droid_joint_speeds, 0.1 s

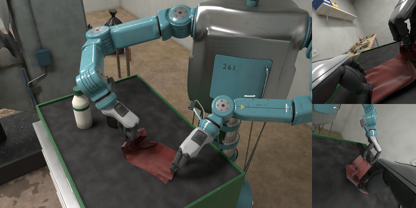R joints 64 69 -59 95 110 -70 -56, 451 -329 58, -1 0 -100, 27 96 0, 0, tips 14 37 125, 17 51 126, 6 45 63. L joints 78 2 -96 89 21 -58 98, 494 -168 23, 15 -39 -91, -94 23 -25, 18, tips 16 -24 124, 15 -70 126, 7 -43 74. Torso joints 360. Camera 1059 -100 687, -78 -18 -61, -23 97 0

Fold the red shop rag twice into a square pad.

[0.00, 0.00, 0.00, -0.01, 0.00, 0.00, 0.00, 1.00, 0.000, 0.000, 0.000, 0.000, 0.000, 0.000, 0.000, 0.000, 0.000, 0.16, 0.03, 0.12, -0.05, 0.25, 0.03, -0.18, 0.81, 0.000, 0.000, 0.000, 0.000, 0.000, 0.000, 0.000, 0.000, 0.000, 0.001]
